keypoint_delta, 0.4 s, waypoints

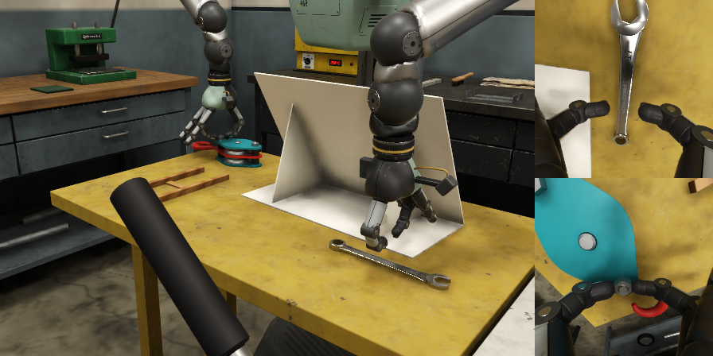R -123 348 1354, 0 100 0, -91 0 -42, 17, tips 0 -19 129, 23 99 132, 0 16 131, -23 103 129. L 195 359 749, 6 100 6, -67 9 -74, 28, tips 0 24 129, 23 -100 131, 0 -22 131, -23 -103 129. Base. Camera 1263, 0 32 95, 100 0 0

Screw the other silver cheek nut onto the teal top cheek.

R500500500485500493515500507t500504498i500496503m500492497r500493506 L500500500497500497503499503t500500500i500497497m500500500r500500500 B500500500
